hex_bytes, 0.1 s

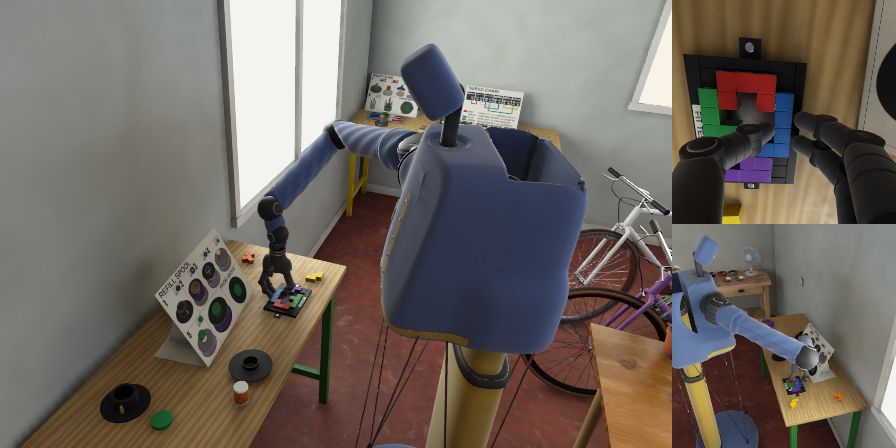R -168 1193 1522, -3 100 2, -95 -3 31, 21, tips 0 -23 177, 15 21 178, -15 21 179. Base. Camera 1230, 2 50 86, 100 -5 0

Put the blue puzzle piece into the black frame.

8018037FA800800800D798007EF802800800800800800800800800800
